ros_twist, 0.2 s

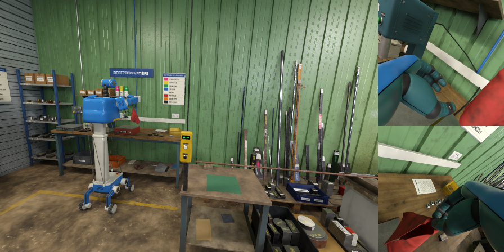R 658 -79 432, 0 0 -100, 55 -83 0, 0, tips 15 41 123, 21 54 125, 4 53 124. L 558 4 284, 87 -33 -37, -38 -92 -9, 35, tips 15 -22 125, 21 -72 125, 4 -72 125. Base. Camera -1911 -1379 653, 98 13 -18, 14 -99 4

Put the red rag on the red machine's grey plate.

right_twist: {linear: {x: 0.000, y: 0.000, z: 0.000}, angular: {x: 0.00, y: 0.00, z: 0.00}}
right_gripper: {position: 0.001}
right_thumb: {thumb_x: 0.000, thumb_y: 0.000, thumb_z: 0.000}
right_index: {index_x: 0.000, index_y: 0.000, index_z: 0.000}
right_middle: {middle_x: 0.000, middle_y: 0.000, middle_z: 0.000}
left_twist: {linear: {x: 0.000, y: 0.000, z: 0.000}, angular: {x: 0.00, y: 0.00, z: 0.00}}
left_gripper: {position: 0.035}
left_thumb: {thumb_x: 0.000, thumb_y: 0.000, thumb_z: 0.000}
left_index: {index_x: 0.000, index_y: 0.000, index_z: 0.000}
left_middle: {middle_x: 0.000, middle_y: 0.000, middle_z: 0.000}
cmd_vel: {linear: {x: 0.000, y: 0.000}, angular: {z: 0.00}}
